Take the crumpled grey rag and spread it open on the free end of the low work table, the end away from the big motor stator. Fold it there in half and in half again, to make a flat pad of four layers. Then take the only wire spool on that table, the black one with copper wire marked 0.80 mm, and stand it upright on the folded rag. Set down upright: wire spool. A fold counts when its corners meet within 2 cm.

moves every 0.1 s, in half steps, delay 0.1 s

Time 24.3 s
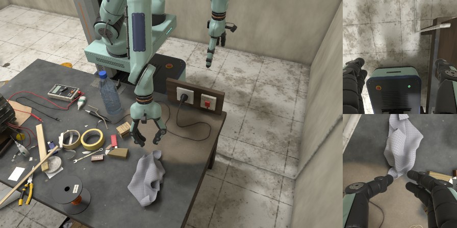C548 R465703390499595470400500504029t500474677i515525678m485525678e464566466 L540680500500600500459500409152t500592677i515409678m485409678e499564564

R500500500
hold
hold
hold
R501484492496500499500t500496500i500503500m500503500
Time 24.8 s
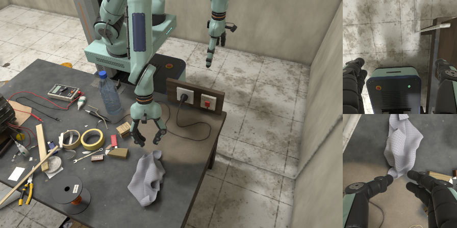C548 R465703390499595470400500504030t500474677i515525678m485526678e464567466 L540680500500600500459500409152t500592677i515409678m485409678e500564564

R504466485490500500500t500493500i500507500m500507500
R506448477486500502500t500493500i500507500m500507500
R509438471482500501500t500495500
R509434467482500501500
R509438469482500501500
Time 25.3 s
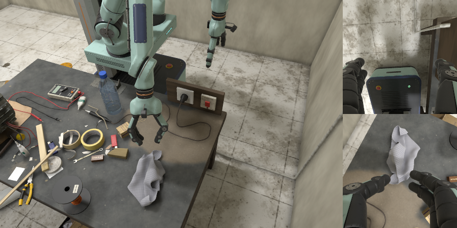C548 R466691384499591459400500504044t500466677i515532678m485533678e465562475 L540680500500600500459500409152t500592677i515409678m485409678e500564564

R506450473484500501500
R505462481488500502500
R504480488
R503494496
hold
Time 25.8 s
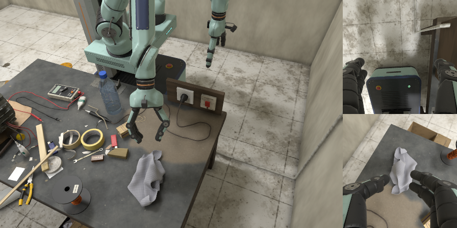C548 R468681379498587450400500504045t500465677i515533678m485533678e467561480 L540680500500600500459500409152t500592677i515409678m485409678e499564564

hold
R495498495500498500500t500502500i500498500m500498500 L490488484496498499500t500498500i500502500m500502500
R489498490502496500500t500503499 L481476467492496501500t500495500i500505500m500505500
R486498486504494501500t500508498i500493499m500494499 L470462449488494502500t500492500i500508500m500508500
R486498484506494501500t500501500i500499500m500499500 L464456436484492501500t500490500i500510500m500510500
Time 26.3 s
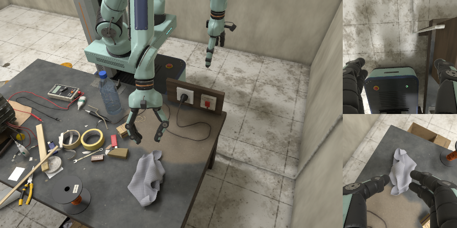C548 R466680377499587451400499502042t500467676i515531678m485531678e464561477 L538676495500600496461496408152t500588677i515413678m485413678e497563565

R483496479506494501500 L457446424482492501500t500489500i500511500m500511500
R481494477506492503500 L454442420482490501500t500491500i500511500m500511500
R478494474508490503500 L454442418480490501500t500493500i500511500m500511500
R476496472508488501500 L452444418477490502500t500495500i500511500m500511500
R476496470508488501500 L450450417477490502500t500495500i500511500m500511500
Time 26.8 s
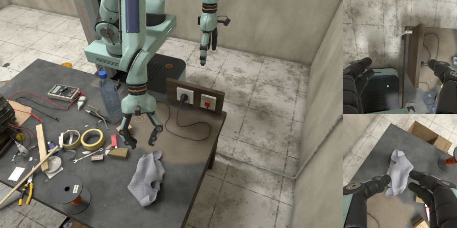C548 R461679371500590456400497494040t500468676i515530678m485530678e458561470 L526662474500598479469480407122t500574677i515430678m485430678e490561564

R476494470508490503500 L449458415475490502500t500493500i500511500m500511500
R474494470508490503500 L445476412473490506500t500492500i500511500m500511500
R474496472508488501500 L443498412468490507500t500492500i500511500m500511500
R474496470508488501500 L441520414466492509500t500491500i500511500m500511500
R476494470508490503500 L440534418464492511500t500491500i500512500m500512500
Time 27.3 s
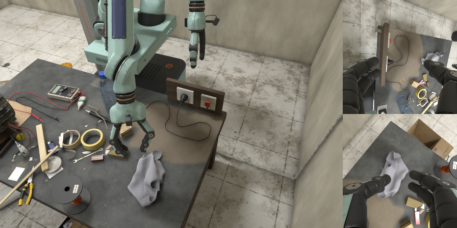C548 R454679364503593463401496483040t500468676i515530678m485530678e451563461 L511655450498590456479457412095t500564677i515446678m485446678e485563559

R476494470508490503500 L441544422464492511500t500491500i500512500m500512500
R474496472508488503500 L439546422464492511500t500491500i500512500m500512500
R474496472508488501500 L441548422464492511500t500491500i500512500m500512500
R476496470508490501500 L443552424466492509500t500491500i500512500m500512500
R476494470508490503500 L446556431472494508500t500490500i500512500m500512500
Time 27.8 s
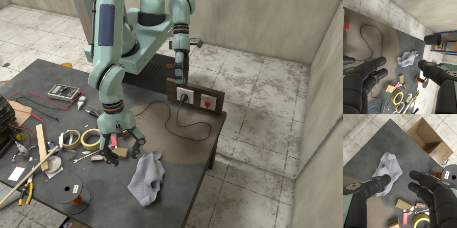C548 R448677356503596471404495473040t500468676i515530678m485530678e447568453 L494666428495572431491431429064t500550677i515464678m485464678e491572550

R476494470508490503500 L449560437479496507500t500489500i500512500m500512500
R476496470508488501500 L456562444485498504500t500488500i500512500m500512500
R476496472508490501500 L461566451t500488500i500506500m500506500
R478496474506490503500 L462568458496500501500t500488499i500505499m500505499
R483496477506492503500 L464570460t500489500
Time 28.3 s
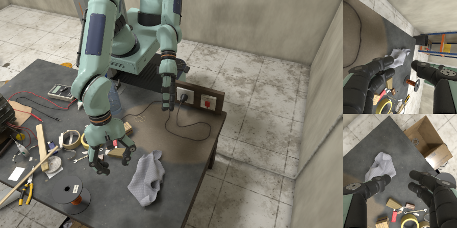C548 R441676348504598478407495463040t500468676i515530678m485530678e445575445 L482682412494562422495422438032t500534677i515479678m485479678e493589537

R485496479504494501500 L465568462t500494500
R486496484504494501500 L465564462t500495500i500501500
R488498486504494501500 L472554469t500498499e469550467
R490500488 L479542478t500494498i500504499m500504499e473538476
R495498495502498500500 L490520488t500498500i500500501m500500501e488520488
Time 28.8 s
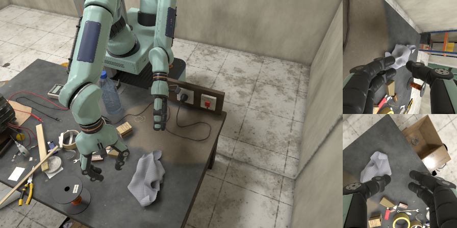C548 R438676343504598483410496458040t500468676i515530678m485530678e443580440 L473698402494562422496421438021t500524676i515481678m485481678e486603527

L498506498t500498500i500501500m500501500e499506496
R500500500 Lt500494498i500504499m500505499
Lt500499500i500499500m500499500
L500504500
L500518500
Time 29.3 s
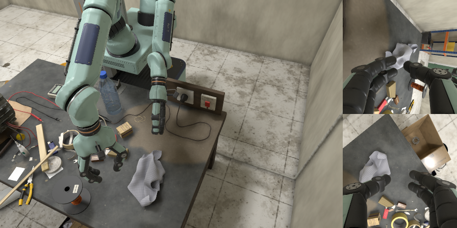C548 R437676343504599483410496457040t500468676i515530678m485530678e443580439 L472700401494561421496421439013t500519675i515483677m485483677e486604526

L500534500
L502548500500500498500
L502554500
L501556496
L500550490
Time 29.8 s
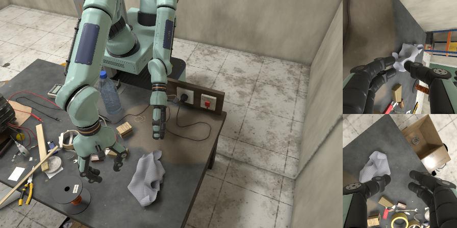C548 R437676343504598483410496457040t500468676i515530678m485530678e443580439 L473711401494562422495421438017t500521676i515481678m485481678e488613523

L499534484
L499518478
L499508484
hold
hold
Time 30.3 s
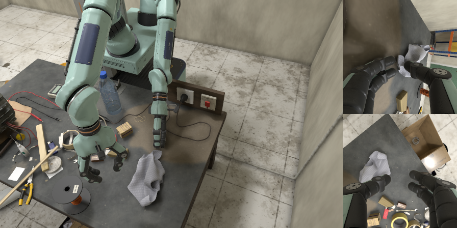C548 R437676343504599483410496457040t500468676i515530678m485530678e443580439 L472718397494562422495421438017t500521676i515481678m485481678e486620521

hold
L498502489
L495506479
L496506475
L498502473500498500500
